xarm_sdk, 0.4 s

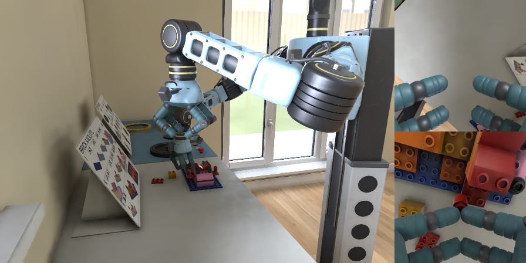R 492 -88 57, 0 0 -100, -54 84 0, 0, tips 19 -8 109, 19 8 109, -19 6 108, -19 -6 108. L 422 340 318, 0 1 -100, 94 -34 0, 22, tips 19 19 109, 19 -19 109, -19 -19 109, -19 19 109. Base. Camera 337 970 511, 9 -96 -27, -100 -8 -1
right.set_servo_cartesian([492.1, -88.5, 56.6, -179.9, -0.3, -147.6])
right.set_gripper_position(0)
right.move_thumb(18.6, -7.7, 109.3)
right.move_index(18.6, 8.2, 109.4)
right.move_middle(-18.6, 6.2, 108.3)
right.move_ring(-18.6, -5.7, 108.5)
left.set_servo_cartesian([422.4, 339.6, 317.6, -180.0, -0.3, 70.3])
left.set_gripper_position(168)
left.move_thumb(18.5, 19.1, 109.2)
left.move_index(18.6, -19.2, 109.1)
left.move_middle(-18.6, -19.1, 108.9)
left.move_ring(-18.6, 19.4, 109.3)
base.move(0.0, 0.0, 0.0)

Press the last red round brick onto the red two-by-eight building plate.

right.set_servo_cartesian([489.9, -85.4, 57.3, -179.9, -0.2, -147.6])
right.move_thumb(18.6, -4.0, 106.7)
right.move_index(18.6, 3.0, 106.0)
right.move_middle(-18.6, 2.7, 105.9)
right.move_ring(-18.6, -1.9, 106.2)
left.set_servo_cartesian([422.5, 339.6, 317.6, -180.0, -0.4, 70.3])
left.set_gripper_position(170)
left.move_thumb(18.5, 18.8, 109.1)
left.move_index(18.6, -19.5, 109.2)
left.move_middle(-18.6, -19.4, 109.1)
left.move_ring(-18.6, 19.4, 109.4)
